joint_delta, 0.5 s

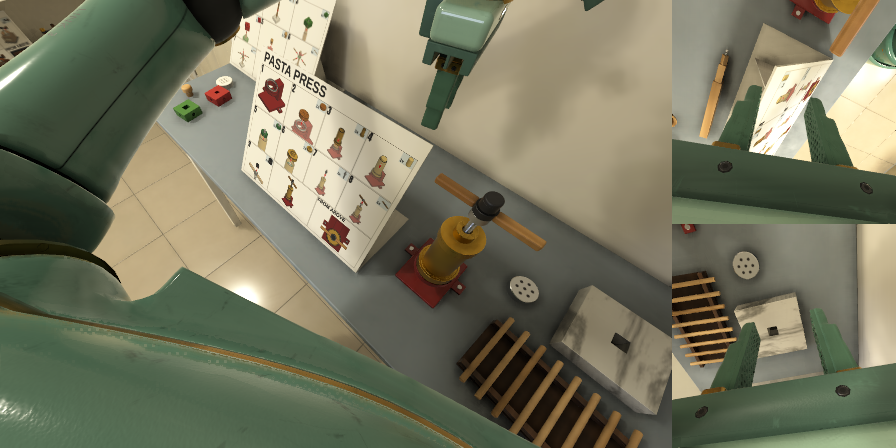R joints 120 51 -105 94 -113 112 -64, 505 -301 292, 0 0 -100, 93 -36 0, 46. L joints 102 15 -72 90 150 -140 -145, 461 34 333, 0 -1 -100, -99 12 0, 40. Torso joints 329. Base. Camera 131 28 548, 46 21 -86, 42 -91 0

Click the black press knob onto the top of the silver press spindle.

L499511501496500493490500 B500500500
